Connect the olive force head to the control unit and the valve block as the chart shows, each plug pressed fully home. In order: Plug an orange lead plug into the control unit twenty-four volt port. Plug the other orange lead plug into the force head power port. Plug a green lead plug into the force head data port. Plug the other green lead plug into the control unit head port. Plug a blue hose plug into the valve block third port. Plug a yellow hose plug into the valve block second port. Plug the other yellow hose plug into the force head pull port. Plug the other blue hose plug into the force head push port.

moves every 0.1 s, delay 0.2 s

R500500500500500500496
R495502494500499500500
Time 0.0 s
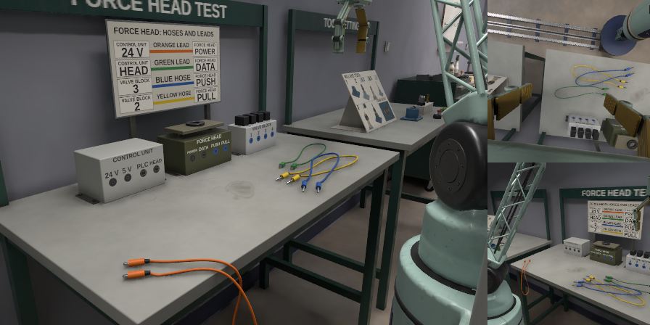C517 R592503587500600500437500422176e596401471

R487505486500498500488
R475510473500496500500
R465514462500494500489
R460516455500493500500
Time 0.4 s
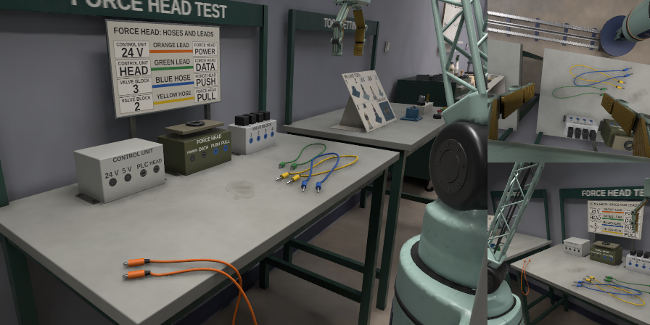C517 R587505582500600500440500420164e594398466

R459516454500493500492
R459516454499493501500
R459517454499493501492
R459516454499493501500
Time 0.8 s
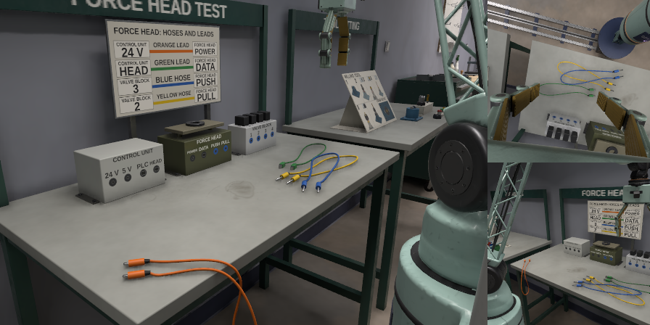C517 R570512563501600501448501415148e588392452

R458517454499493501492
R459516455498493501500
R459517455498493502492
R459517455498493502500
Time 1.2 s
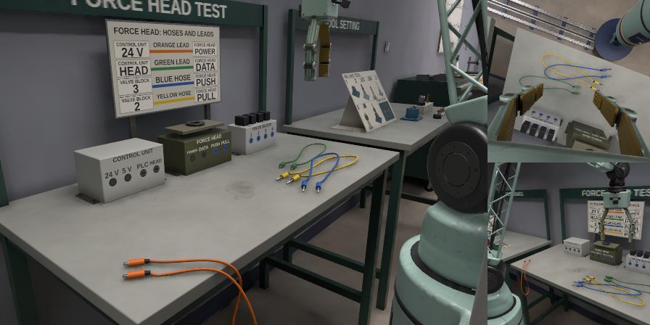C517 R553519544502600502457502410133e583388440

R459517454498493502492
R458517455498493502500
R458516454498493502492
R458517454498493502500
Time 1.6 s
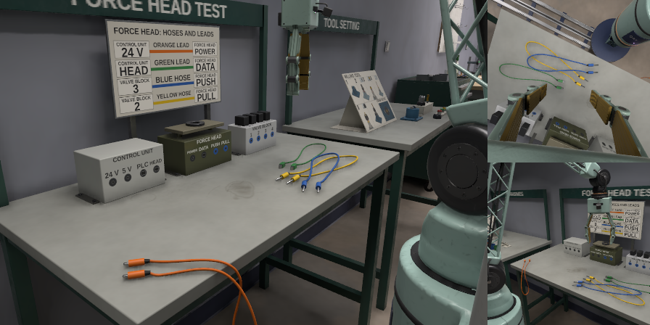C517 R536527526502600502466502406117e579386431

R458517454498493502492
R459517455498493502500
R459517455498493502492
R458517454498492502500
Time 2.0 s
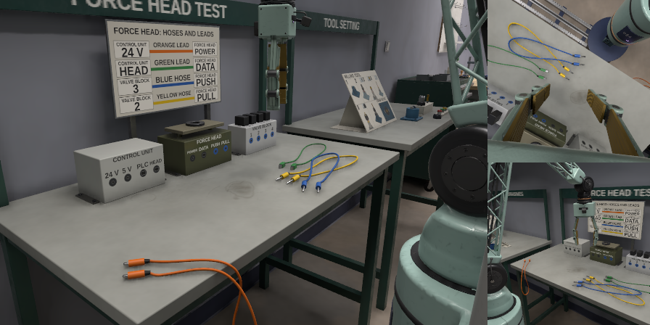C517 R519534507502600502476502403101e574385425

R458517455498493503492
R459517454497493503500
R460517453497493502492
R461517451498493502500
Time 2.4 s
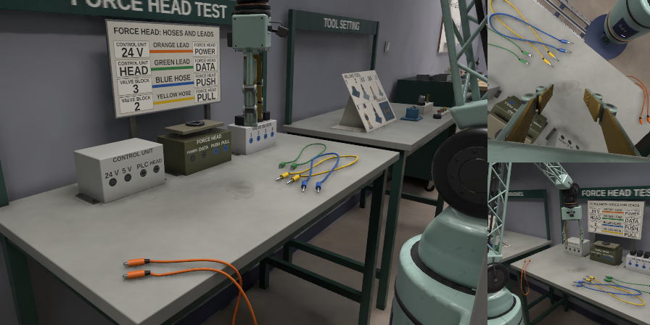C517 R502541488502600502486502401084e568385421

R464516449498494502492
R467516447497494503500
R470516446497495503492
R471515445497495502500
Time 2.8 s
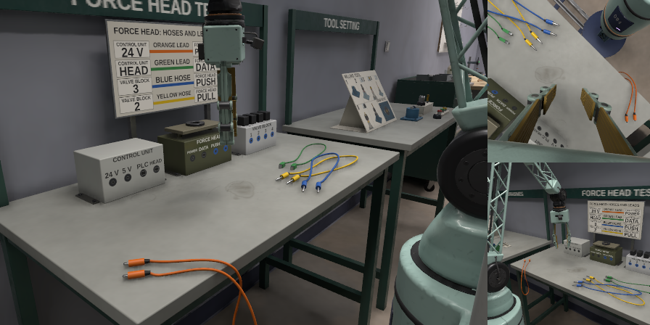C517 R487548467502600502495502400068e560386416

R471515445497495502492
R470515445497495502500
R471515445497495502493
R471515444497495502500
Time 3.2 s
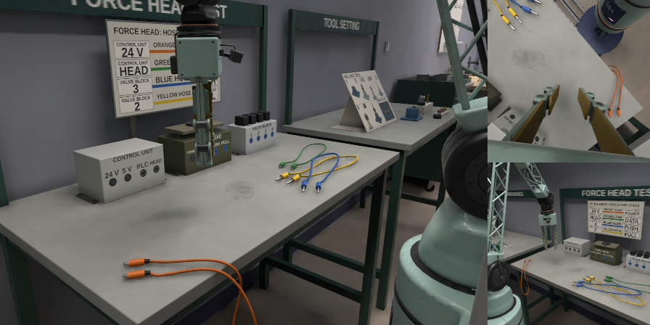C517 R476554445502600502502502400052e553387410

R471515444497495502492
R472515444497495501500
R471517445497495501493
R471521447497494501500
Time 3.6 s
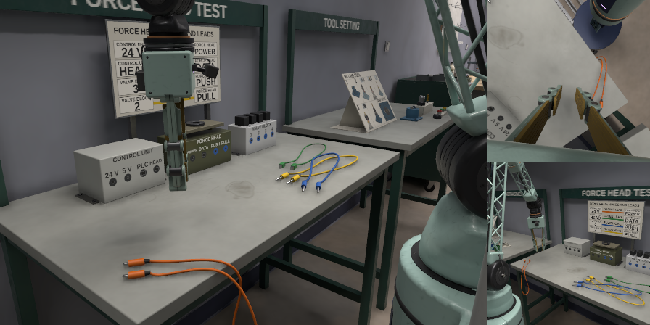C517 R464560422501600503509503400037e542390403

R473528451497492502500
R480533463497492502500
R489533479497492502500
R495526492497494501500
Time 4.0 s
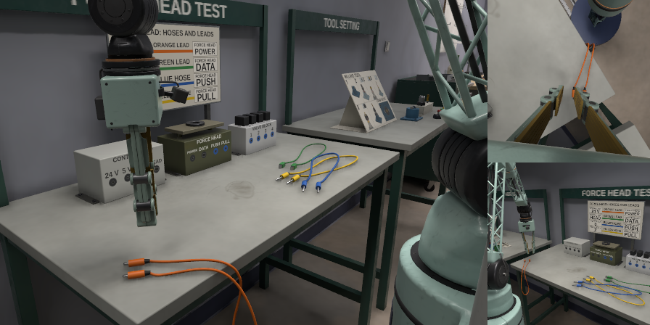C517 R454571402501600503519503402030e528396395

R498517498497496501500
R499509500
hold
R499501500
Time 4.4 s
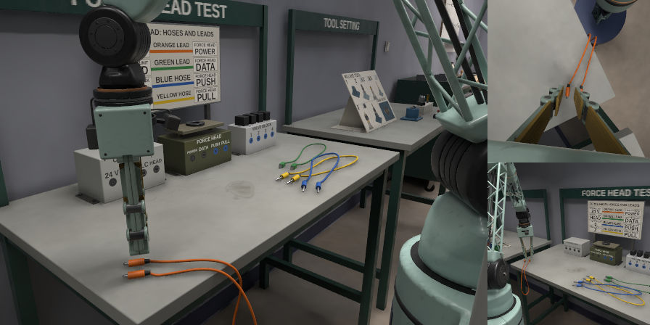C517 R453579400501600501525500403030e522399395

hold
hold
hold
R500505500500499500490
R500510500
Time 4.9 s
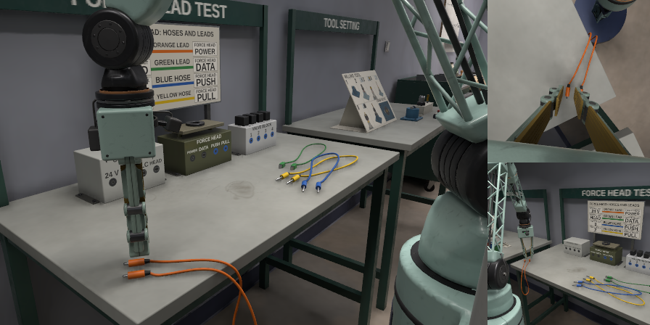C517 R453579400500600500525500403030e522399396

R500516501500500500500
R500518501
R499515501
R500509500500500501500
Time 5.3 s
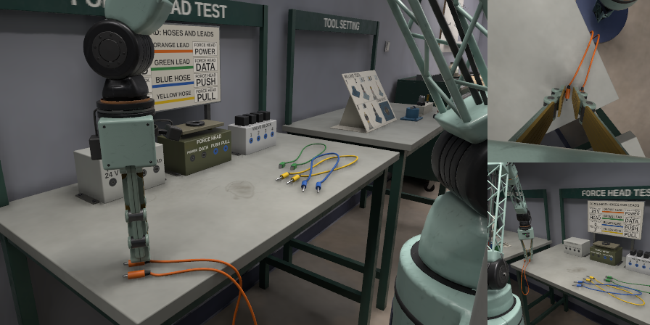C517 R453585400500600500526500403020e517402396

hold
hold
hold
hold
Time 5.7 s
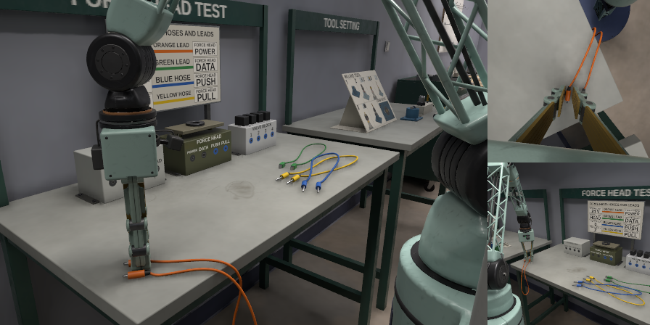C517 R453587400500600500526500403020e515403396

R500500500500500500480
hold
hold
hold
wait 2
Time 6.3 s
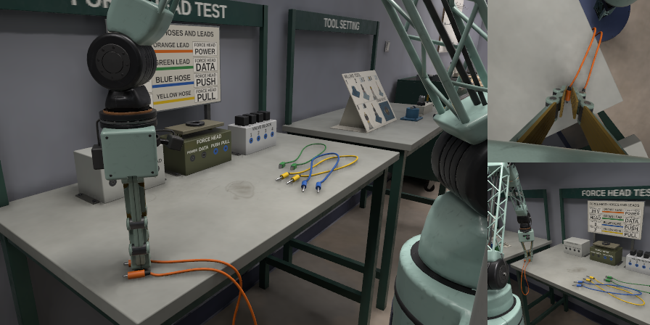C517 R453587400500600500526500403012e515403396

hold
hold
R499489502500501500500
R499477505500503500500
R497466514500508500500
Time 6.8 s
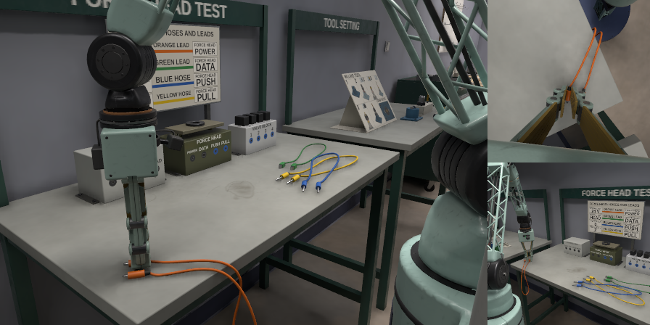C517 R453587400500600500526500403011e517402396

R493465524500513499500
R489471535499517499500
R487483542500519499500
R486493547501519499500
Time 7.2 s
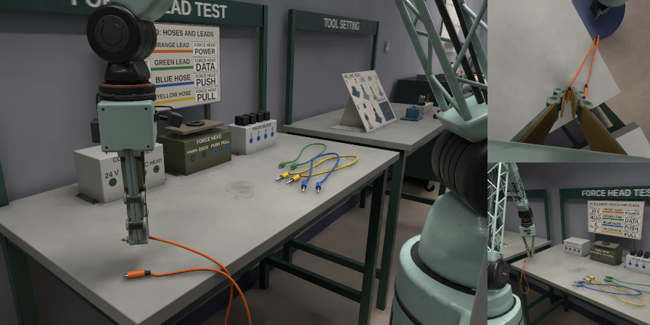C517 R451573407499600500512500401011e526397400

R486498549501519500500
R485500551502519500500
R486501552502519500500
R485501552502519500500
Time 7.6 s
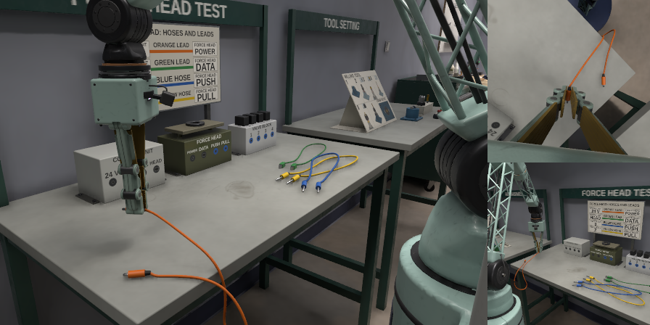C517 R445570426500600498485498401011e523400411

R485501551502519500500
R484503550502519501500
R482505549502519500500
R477510544502517500500
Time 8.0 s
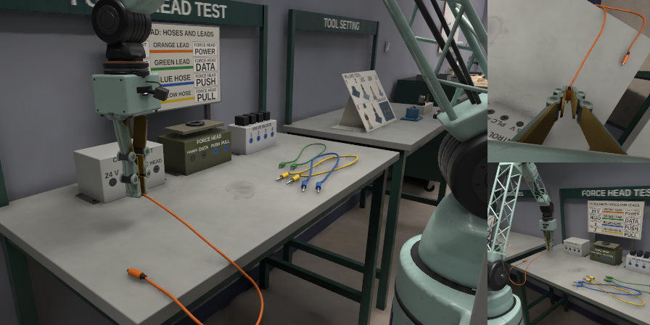C517 R440570445501600498462498407011e519403419

R471515538502515500500
R472514528503509501500
R476509521503504502500
R484503513502501502500
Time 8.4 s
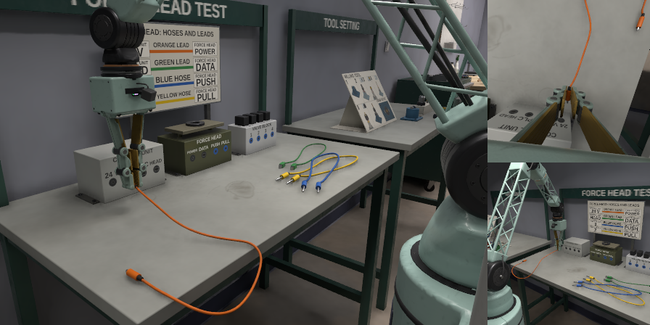C517 R429574464502600498439499421011e508413431

R490502508
R496501503
hold
hold
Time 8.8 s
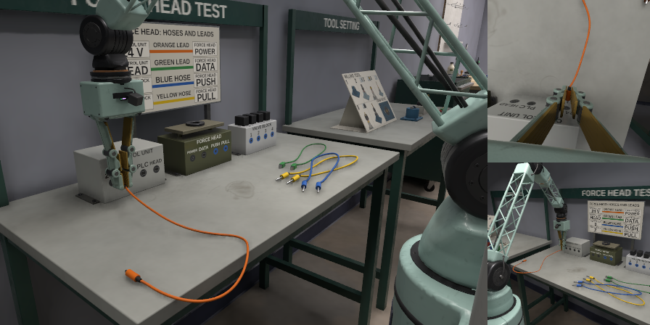C517 R423576469500600499438500422011e506415433

hold
hold
R499500501
R497500503501500500500
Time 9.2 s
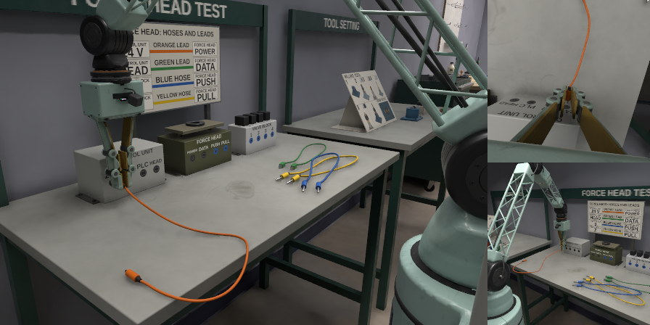C517 R423576469500600500438500422011e506415433

R497500503
R497500503
R497500503
R496500503
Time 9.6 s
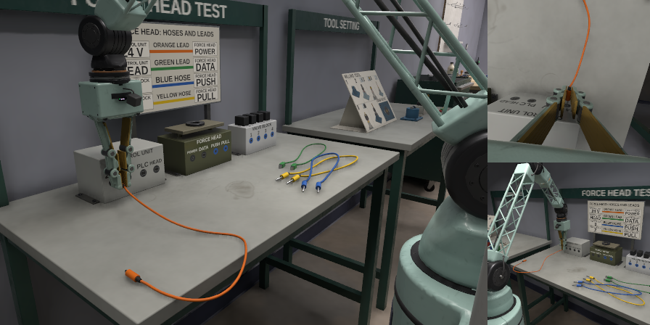C517 R422576470500600500438500422011e505416433

R496500503
R496500503
R495500503
R495500503
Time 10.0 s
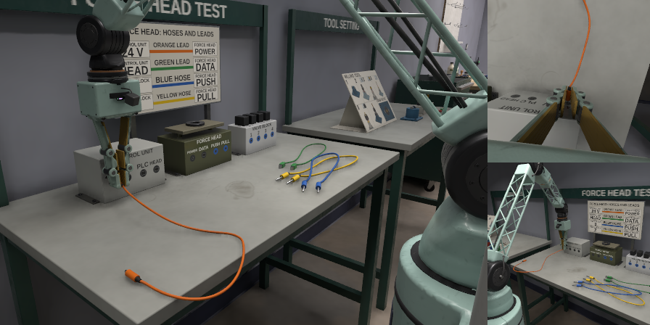C517 R421576472501600500438501422011e504417434

R494500504
R493500505
R492500505
R492500505
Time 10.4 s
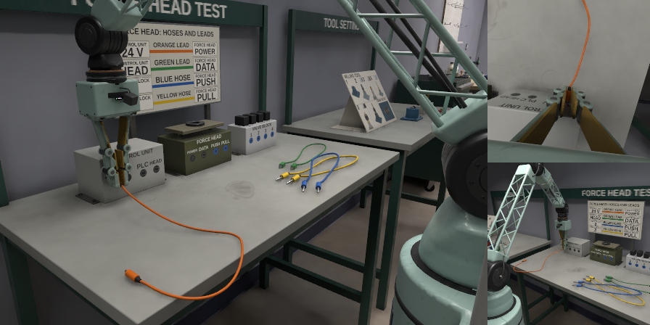C517 R420576472501600500438501422011e503418434

hold
hold
R496500502
R498500501
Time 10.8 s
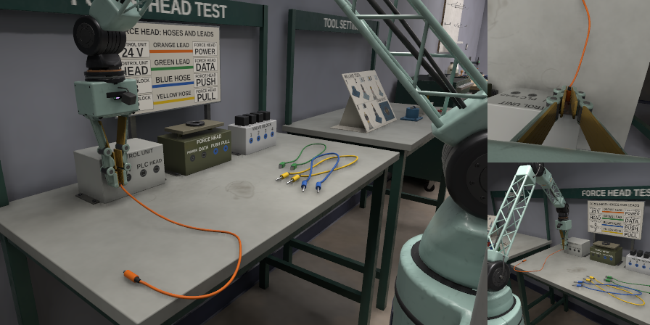C517 R419576473501600500438501422011e502419435

R500500499
R501500498
hold
hold
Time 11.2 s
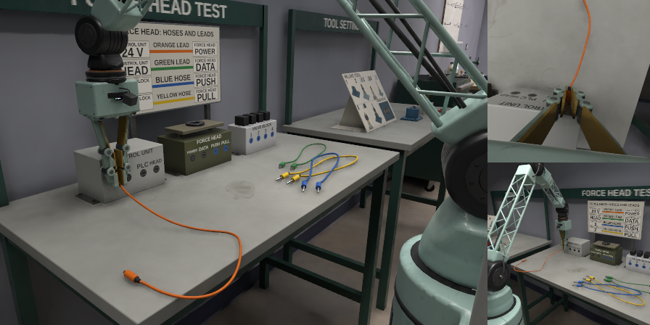C517 R420576473499600501438500422011e504417434

R500500500500500500500
hold
hold
hold
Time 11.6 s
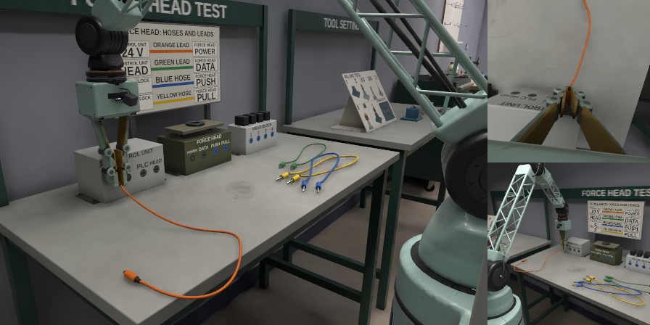C517 R420576473499600501437501422011e504417434

R500500500500500500500
hold
hold
hold
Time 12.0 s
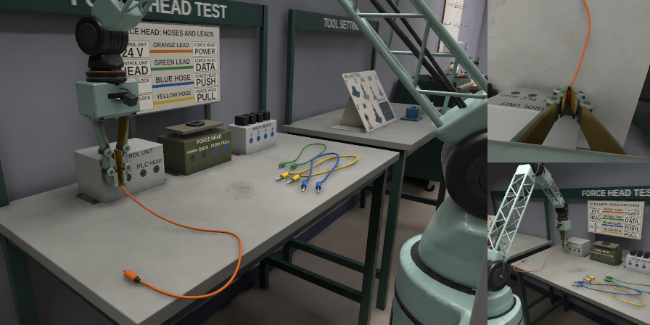C517 R420576473499600501437501422011e504417434

R500500500500500500518
hold
hold
hold
hold
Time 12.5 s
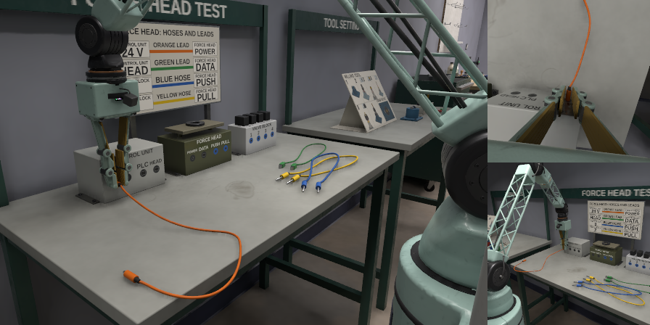C517 R419576473499600501437501422030e504417434

R501491499499500500500
R503480496499500499500
R507467488
R511461477499501500500
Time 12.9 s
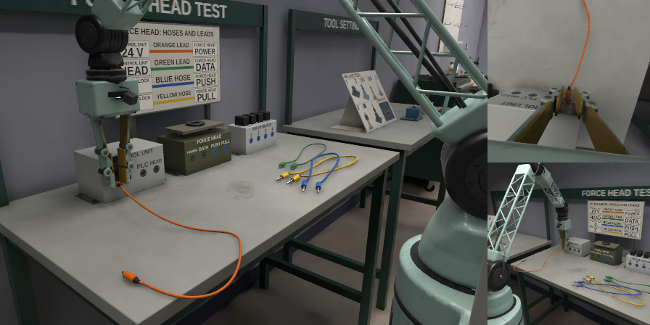C517 R420574472500600501437500422030e504417434

R516467464
R520482454499501499500
R520497446
R521502445
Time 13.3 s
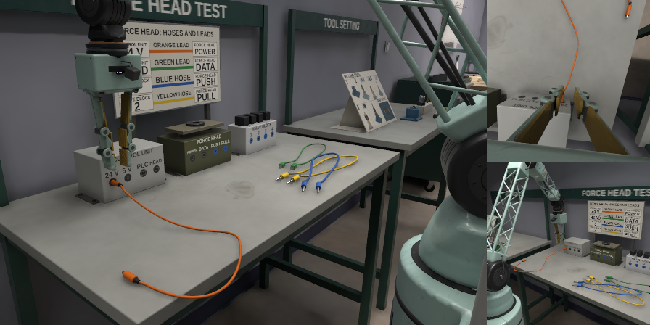C517 R426560459499600501437500423030e516406423

R521504445
R521506445
R522505445
R521505445
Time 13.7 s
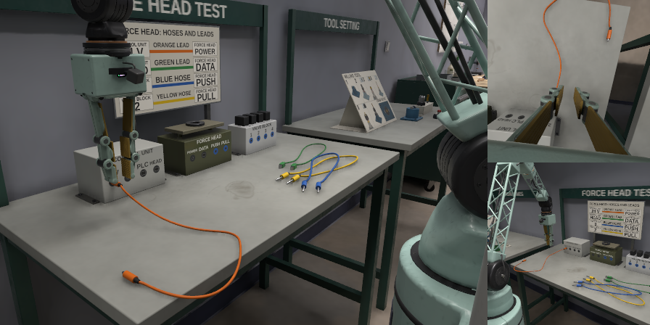C517 R435561436499600501436501423030e522400412

R521505445
R521505445
R522505445
R521507445
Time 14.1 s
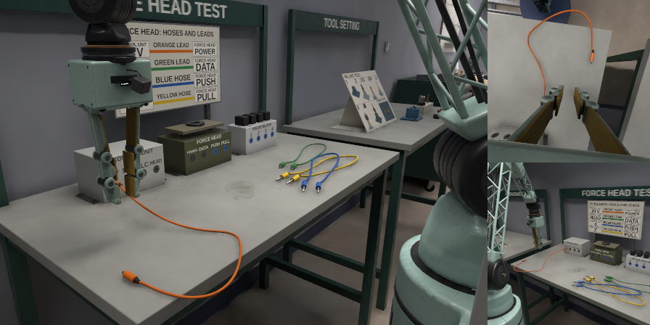C517 R443563414499600502436501423030e528396401

R519515448
R518525453
R513532466
R508531481
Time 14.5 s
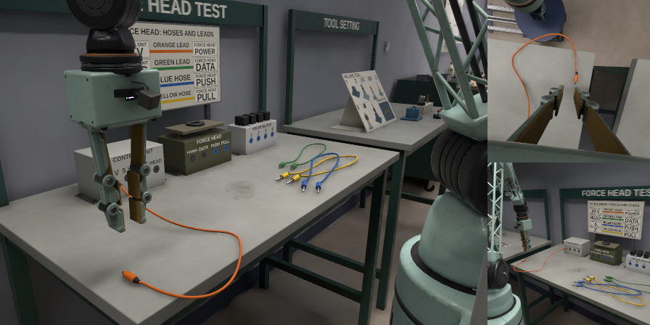C517 R451569393499600502436501423030e529395391

R503523492
R502515497
R500507499
R500503500
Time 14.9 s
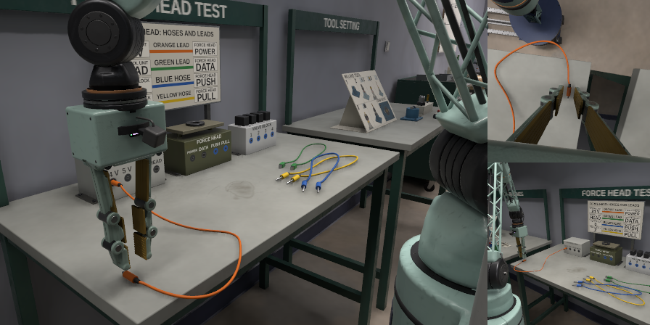C517 R453578387500600501436501423030e523399389

hold
hold
hold
R500505500500500500491
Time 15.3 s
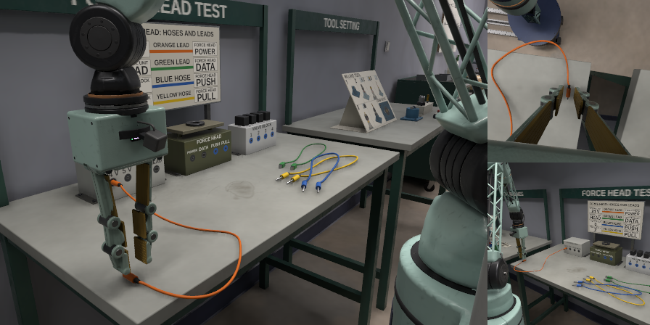C517 R453579387500600500436500423030e522399389

R500510500
R499517500
R499519500500499500500
R499516500
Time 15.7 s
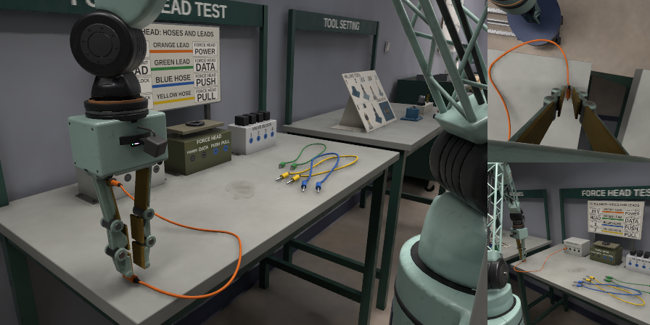C517 R453583387500600500436500423021e519401389

R500509500
R500503500
hold
hold
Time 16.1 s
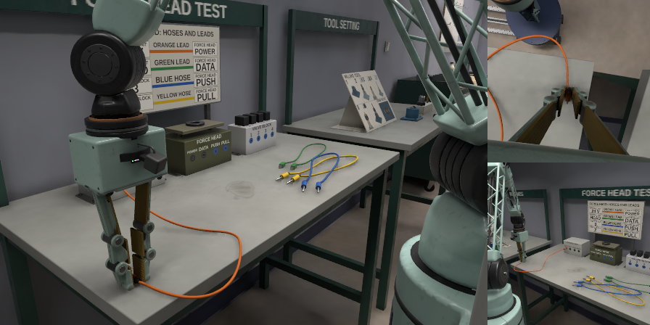C517 R453588387501600500437500422021e515403389

R500500500500500500490
R500500500500500500479
hold
hold
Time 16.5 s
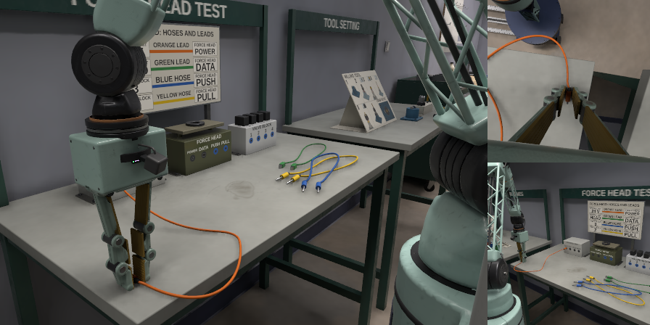C517 R453588387500600500437500422017e515403389

hold
hold
R500488501
R500475503
R502458508
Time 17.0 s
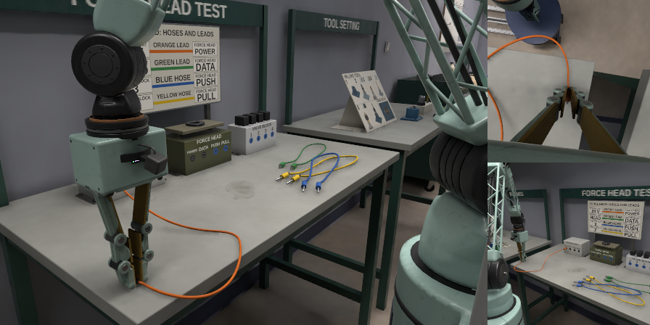C517 R453587387500600500437500422011e516402389

R503452514
R506450524
R507457533
R509471545
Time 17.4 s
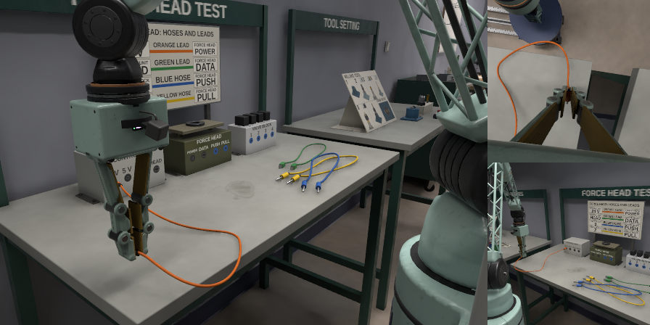C517 R454570391499600499437499422011e532394392

R511484552
R511495557
R512499557
R512502558
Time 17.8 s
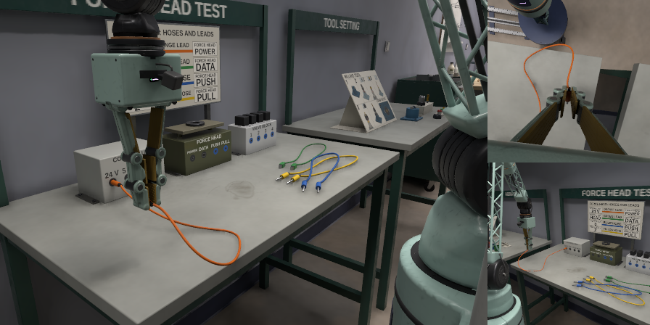C517 R458559410500600498437498422011e541391401

R513502558
R513501559
R513501559
R512501558
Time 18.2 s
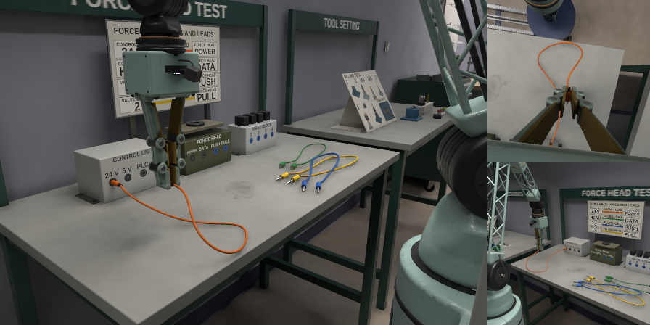C517 R463559433500600497437498422011e542391411

R512502558
R513501558
R513501558
R513501558
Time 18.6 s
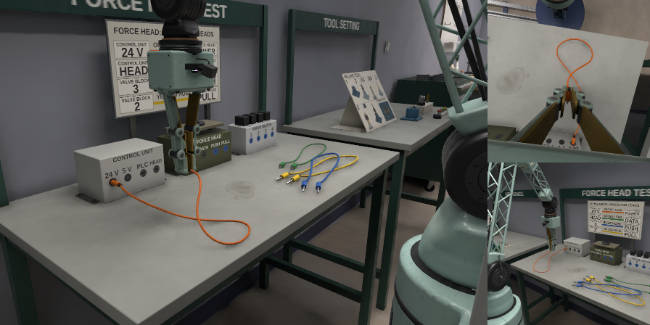C517 R468559457500600497437498422011e543392421

R512502558
R512502558
R512502558
R513502559
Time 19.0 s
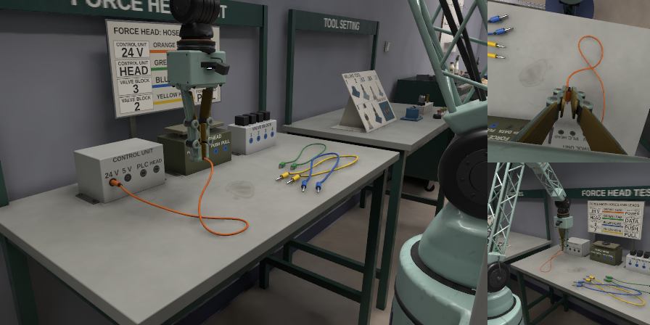C517 R473559477500600497437498422011e543394430

R512503558
R508511556
R503521552502499499500
R492534541
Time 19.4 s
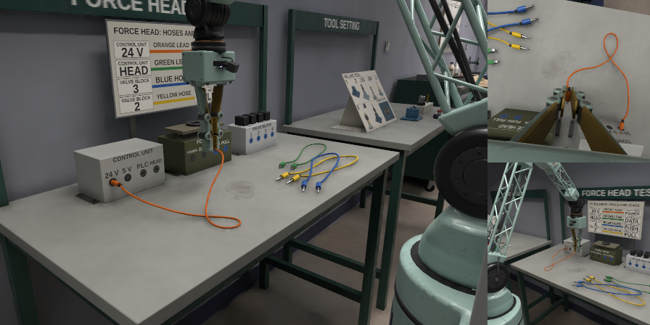C517 R478560504500600497437498422011e543400446

R482540530
R476532522
R478518518
R484506512
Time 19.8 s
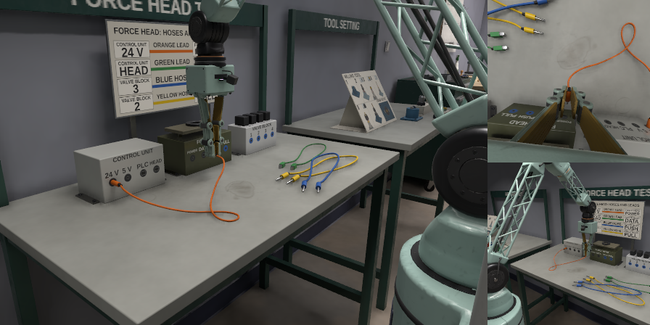C517 R474573519502600497438499422011e532411460

R489503508
hold
R498501501
hold
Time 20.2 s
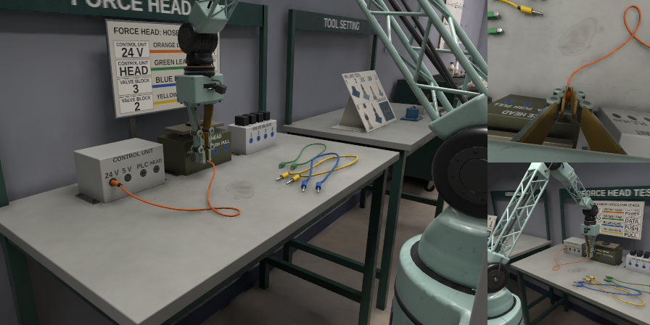C517 R468576524501600499438500422011e529413462

hold
R499500501
R498501502
R497501503
